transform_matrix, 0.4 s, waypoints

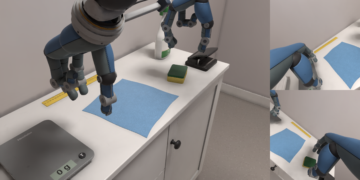R 706 -150 161, -1 -1 -100, 99 16 -2, 82, tips 27 14 198, 42 120 200, 11 124 200, -18 65 107. L 736 270 143, 0 0 -100, -100 3 0, 82, tips 27 -14 198, 42 -120 200, 11 -123 200, -18 -65 107. Camera 341 564 472, 54 -64 -55, -77 -64 -1
right matrix: -0.155 0.988 -0.015 0.706 0.988 0.155 -0.008 -0.150 -0.005 -0.016 -1.000 0.161; gripper: 0.082; thumb: 0.027 0.014 0.198; index: 0.042 0.120 0.200; middle: 0.011 0.124 0.200; ring: -0.018 0.065 0.107
left matrix: -0.035 -0.999 -0.003 0.736 -0.999 0.035 0.003 0.270 -0.003 0.004 -1.000 0.143; gripper: 0.082; thumb: 0.027 -0.014 0.198; index: 0.042 -0.120 0.200; middle: 0.011 -0.123 0.200; ring: -0.018 -0.065 0.107

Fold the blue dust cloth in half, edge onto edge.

right matrix: -0.180 0.984 -0.001 0.737 0.984 0.180 0.001 -0.078 0.001 -0.001 -1.000 0.127; gripper: 0.048; thumb: 0.027 0.032 0.198; index: 0.042 0.101 0.200; middle: 0.011 0.104 0.200
left matrix: 0.000 -1.000 -0.002 0.736 -1.000 0.000 -0.001 0.217 0.001 0.002 -1.000 0.119; gripper: 0.047; thumb: 0.027 -0.032 0.198; index: 0.042 -0.100 0.200; middle: 0.011 -0.104 0.200
